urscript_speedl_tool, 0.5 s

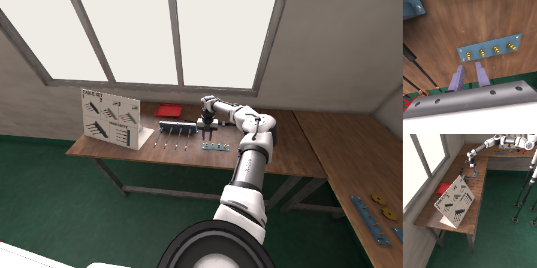R 33 638 590, -1 98 -17, 100 0 -9, 27. Base. Camera 1474, 0 71 70, 100 0 0

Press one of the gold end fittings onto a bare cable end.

speedl(in_tool([0.009, -0.002, 0.049, 0.00, 0.00, 0.02]), a=5)
rq_move(168)
set_base([0.000, 0.000, 0.000])
